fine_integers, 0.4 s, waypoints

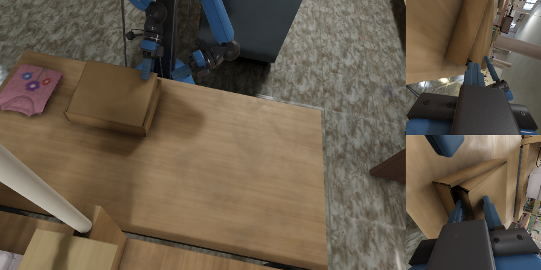R 459 97 92, 73 0 -68, 68 0 73, 37. L 437 199 102, 47 -81 -35, 17 -30 94, 0. Base. Camera 1125 348 901, -50 0 -87, -17 98 10
45901,9695,9250,17322,17367,7612,3749,43704,19950,10161,18726,5030,3481,0,0,0,0

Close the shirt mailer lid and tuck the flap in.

45932,9710,9517,18145,18342,6573,4718,43723,19952,10151,18727,5031,3480,459,-2,4,2
